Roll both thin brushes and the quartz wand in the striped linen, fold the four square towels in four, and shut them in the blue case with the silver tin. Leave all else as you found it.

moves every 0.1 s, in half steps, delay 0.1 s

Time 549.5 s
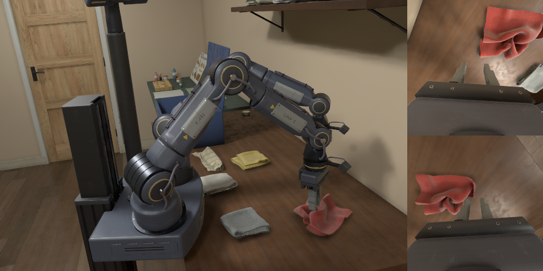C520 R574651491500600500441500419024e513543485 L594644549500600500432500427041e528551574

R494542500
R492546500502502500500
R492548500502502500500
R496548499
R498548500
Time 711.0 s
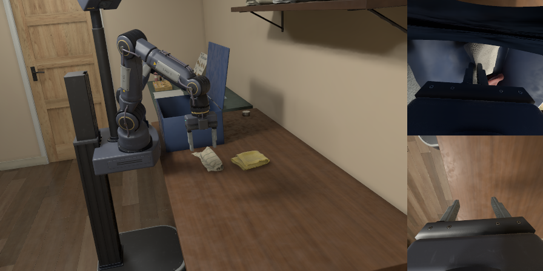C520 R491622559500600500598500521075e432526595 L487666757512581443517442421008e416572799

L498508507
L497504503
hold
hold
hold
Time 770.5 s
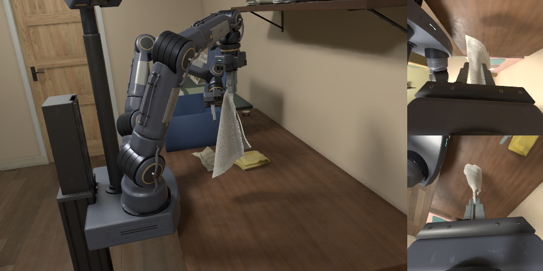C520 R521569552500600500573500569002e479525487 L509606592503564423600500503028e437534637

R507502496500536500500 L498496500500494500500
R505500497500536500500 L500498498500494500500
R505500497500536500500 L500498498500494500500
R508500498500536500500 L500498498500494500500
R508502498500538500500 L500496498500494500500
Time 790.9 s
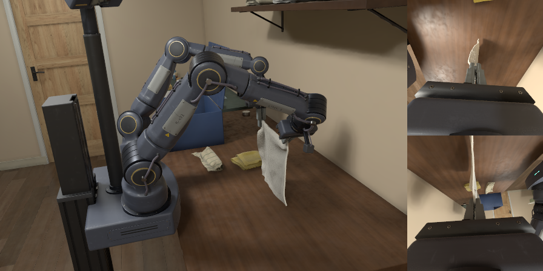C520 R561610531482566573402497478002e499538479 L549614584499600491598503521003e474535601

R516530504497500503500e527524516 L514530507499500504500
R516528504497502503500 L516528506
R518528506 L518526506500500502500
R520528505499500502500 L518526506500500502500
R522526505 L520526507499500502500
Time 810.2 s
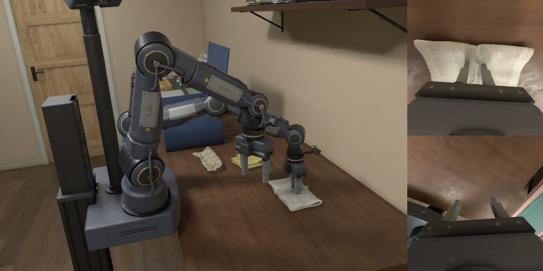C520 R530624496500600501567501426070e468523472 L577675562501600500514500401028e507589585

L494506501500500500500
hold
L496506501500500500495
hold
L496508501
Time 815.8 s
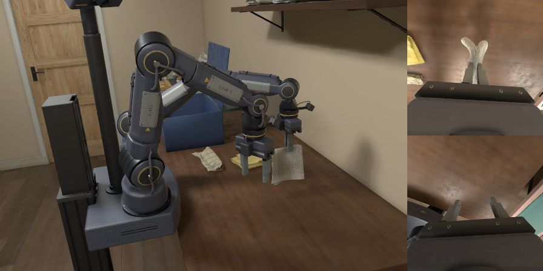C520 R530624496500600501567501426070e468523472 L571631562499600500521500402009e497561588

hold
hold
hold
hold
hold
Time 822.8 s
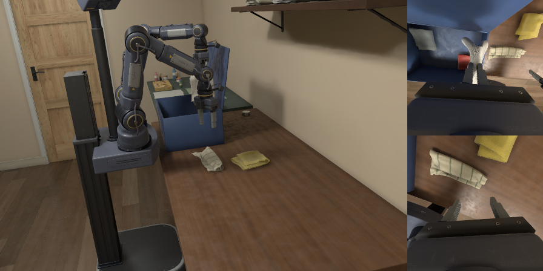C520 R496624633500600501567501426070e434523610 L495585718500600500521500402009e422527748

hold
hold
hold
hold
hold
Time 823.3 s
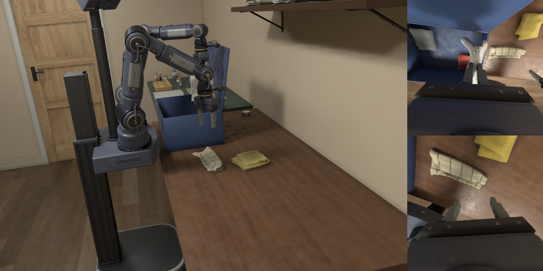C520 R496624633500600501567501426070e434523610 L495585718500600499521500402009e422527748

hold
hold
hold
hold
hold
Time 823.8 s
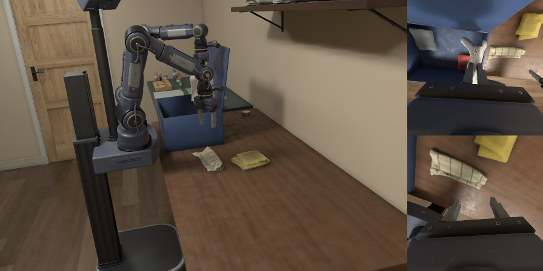C520 R496624633500600501567501426070e434523610 L495585718500600499521500402009e422527748

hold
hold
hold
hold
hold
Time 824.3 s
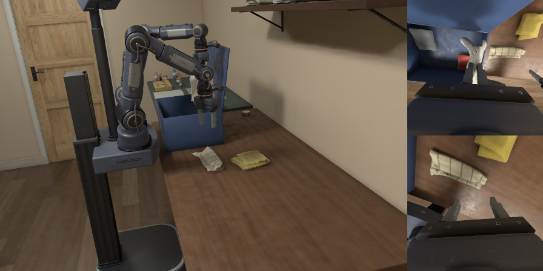C520 R496624633500600501567501426070e434523610 L495585718500600499521500402009e422527748

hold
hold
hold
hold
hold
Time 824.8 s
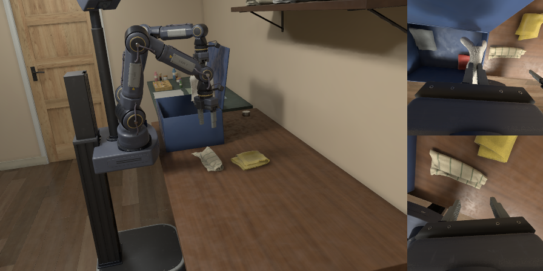C520 R496624633500600501567501426070e434523610 L495585718500600499521500402009e422527748

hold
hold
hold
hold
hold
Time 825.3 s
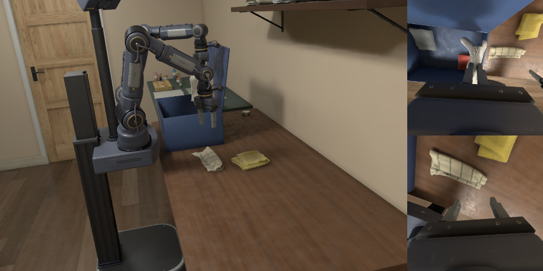C520 R496624633500600501567501426070e434523610 L495585718500600499521500402009e422527748

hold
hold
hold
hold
L496506501
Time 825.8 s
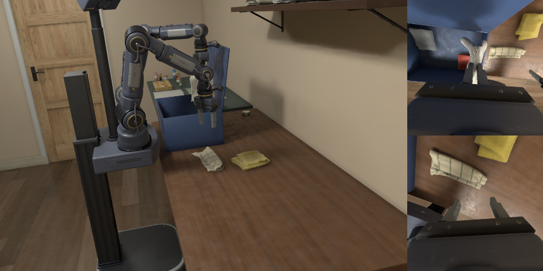C520 R496624633500600501567501426070e434523610 L495585718500600499521500402009e422527748

L497514503
L497524505
L498532507
L496542507
L494548508
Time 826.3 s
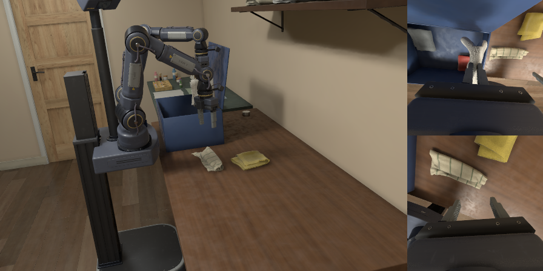C520 R496624633500600501567501426070e434523610 L495591719500600499521500402009e422527748

L494552510
L496552509
L496554509
L496552507
L497554505
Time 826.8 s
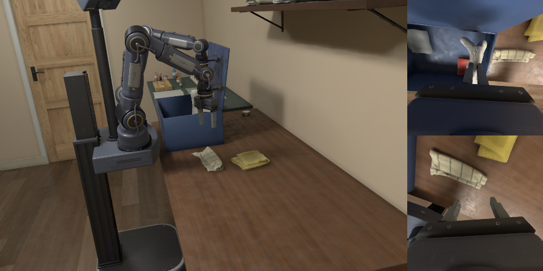C520 R496624633500600501567501426070e434523610 L494605721500600499521500402009e423528750

L497554503
L496552501
L498554500
L500552498
L498554499
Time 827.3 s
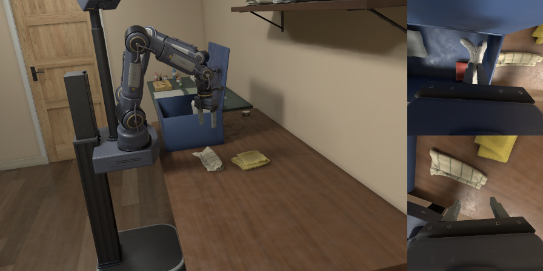C520 R496624633500600501567501426070e434523610 L494620722499600499521500402009e427530750

L498552499
L498552499
L498552499
L498554500
L498550507498500499500
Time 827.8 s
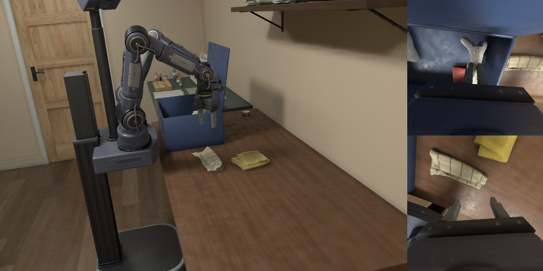C520 R496624633500600501567501426070e434523610 L494634721500600499521500402009e433533749

L493546514495498497500
L490536527489498497500
L489530538484500496500
L489524544483500496500
L488522542484500496497
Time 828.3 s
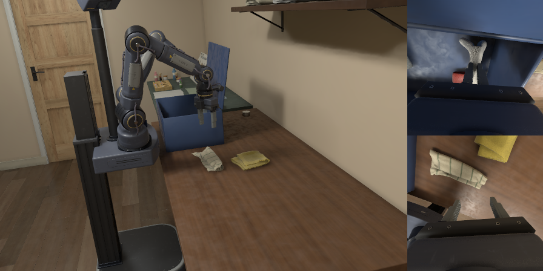C520 R496624633500600501567501426070e434523610 L493645728502600491522491403009e436536754

L489522544482500494497
L489524544482500494497
L490524542483500496497
L489526538481500497497
L489526538480500495497
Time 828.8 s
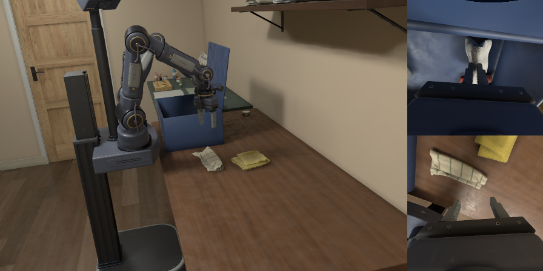C520 R496624633500600501567501426070e434523610 L490651739505597476521475405009e432540767

L489526538480500495497
L489526538480500495497
L489526536483500496497
L489526538483500496497
L491526537482500494497e481548554
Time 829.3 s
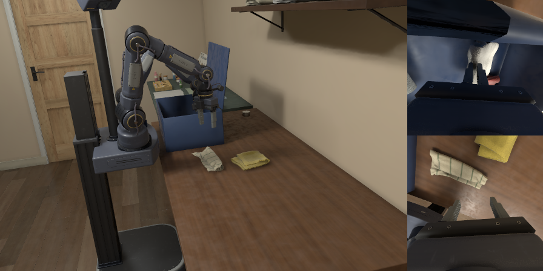C520 R496624633500600501567501426070e434523610 L488659749509591460520459411008e428549781

L489530540480500495497e477552557
L489528538483500496497e479552549
L489524532485500498497e485544537
L490520527487500497497
L495514520491500496497
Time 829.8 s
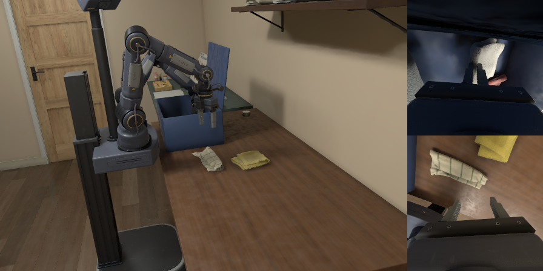C520 R496624633500600501567501426070e434523610 L486666759512583446518445419008e424561793

L495512514493498498497
L496506507496500499497
L496500501498500500497
L500498498500500500497
L500498498500500500497
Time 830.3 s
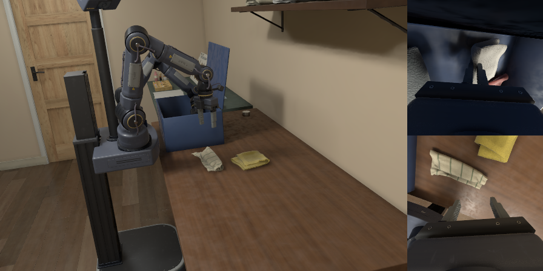C520 R496624633500600501567501426070e434523610 L485668761513581442518441421008e422566797

L498498500500500500497
L498498500500500500522
hold
hold
hold
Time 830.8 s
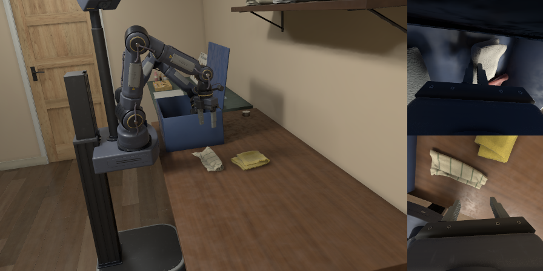C520 R496624633500600501567501426070e434523610 L485668761513581442518441421012e422565797

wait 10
L500498498
hold
L500500498
L500500498
hold
hold
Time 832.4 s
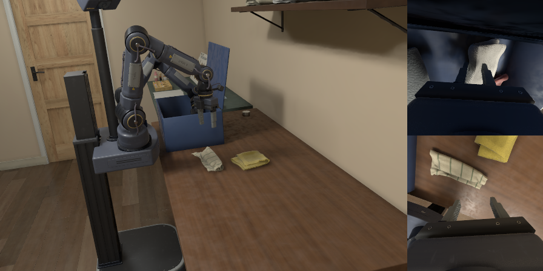C520 R496624633500600501567501426070e434523610 L486668761513581442518441421030e422566797

L499494502
L496488507502500500504
L495480514
L494474516
L491468523502500501500
L490466527507500502500
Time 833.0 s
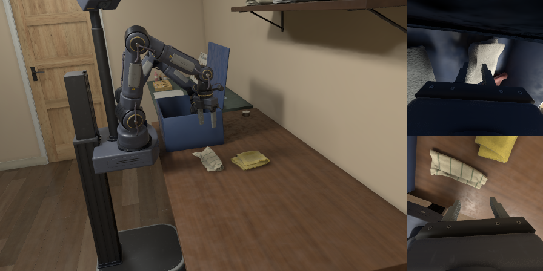C520 R496624633500600501567501426070e434523610 L485665764513581443517442421034e420563796

L490470527513500503500
L491476521517500502500
L491482515515500502500
L493486512513500503503
L494490510511500503500
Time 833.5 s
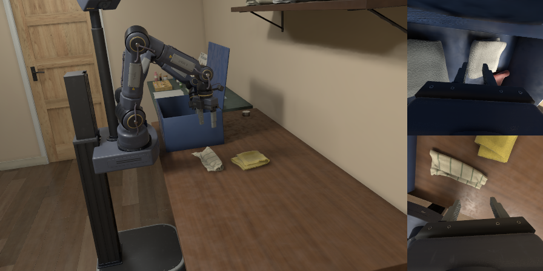C520 R496624633500600501567501426070e434523610 L483658770511587452519451415034e418555792

L496492507509500502500
hold
L498498500502500500495
L498498499500500500500
hold
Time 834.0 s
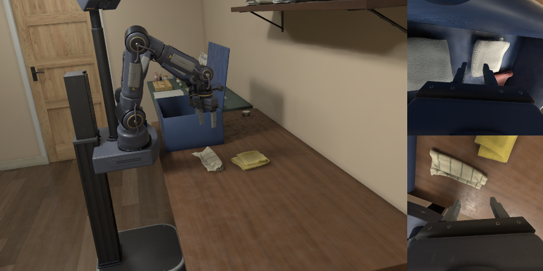C520 R496624633500600501567501426070e434523610 L482657772510590458519456412037e418552790

L500498500500500500505
L500498500
hold
hold
L498500499502500501497
L498504499504500501492
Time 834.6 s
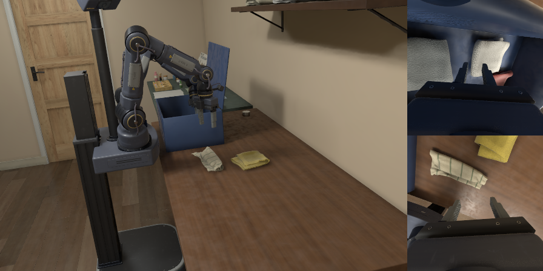C520 R496624633500600501567501426070e434523610 L482656772510590457519456412032e418552790

L496506501507500502500
L494508501509500502500
L495512503511500503500
L495514503513500503500
L495516503516500504500
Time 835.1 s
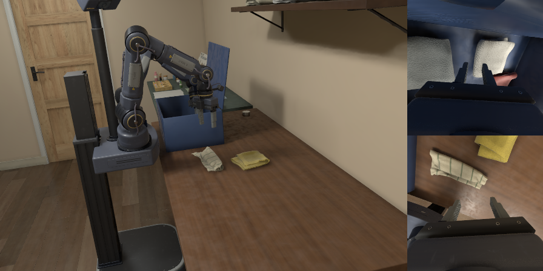C520 R496624633500600501567501426070e434523610 L482659772508593463520463410032e420551788

L495514503516500504492
L495514503516500504500
L495514503515500502492
L494516501515500502500
L496518501515500502496
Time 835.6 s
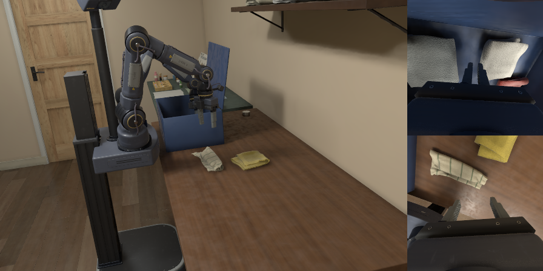C520 R496624633500600501567501426070e434523610 L481663774505597476521476405009e424549784

L498520499516500504500
L497520497516500504500
L499520496515500502500
L499520496515500502500
L499520494516500504500
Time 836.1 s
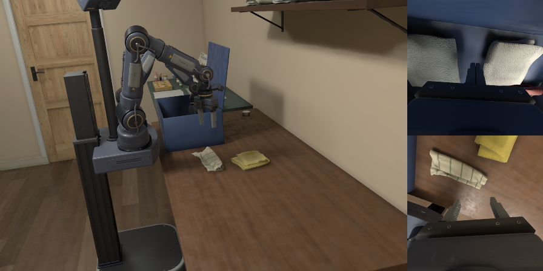C520 R496624633500600501567501426070e434523610 L480669773502599490522490403001e431549779

L500520492513500503500
L500514485509500502500
L503506479506500500500
L503502479
L502500483
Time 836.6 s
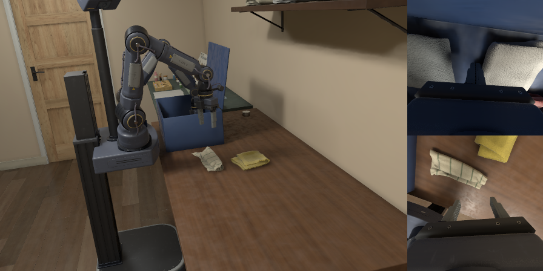C520 R496624633500600501567501426070e434523610 L481673770500600500522500402001e438549773

L500500492
hold
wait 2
L499498496
L500498492
L501498487
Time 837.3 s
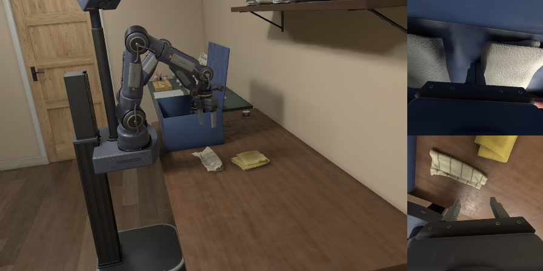C520 R496624633500600501567501426070e434523610 L481673768500600500522500402001e439549771

L502498483
L503498479
L504500476
L506500474
L504498474
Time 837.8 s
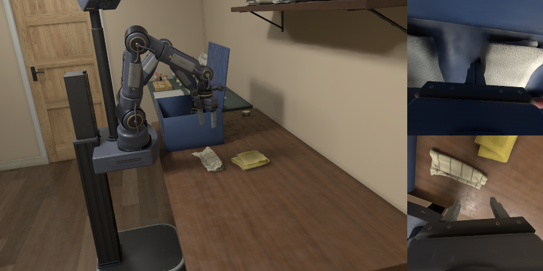C520 R496624633500600501567501426070e434523610 L483673764500600500522500402000e441548768

L504498474
L504500474
L506500474
L506498474
L504498476
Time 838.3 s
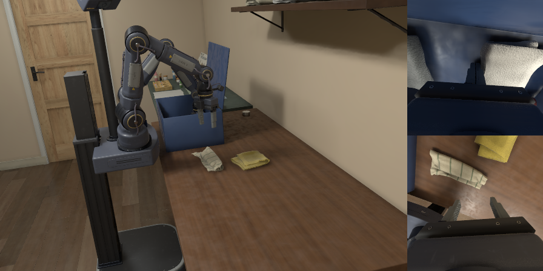C520 R496624633500600501567501426070e434523610 L484673757500600500522500402000e444548765

L504498476e507502496
L505498478e507504496
L503500481
L500500485
L499498490
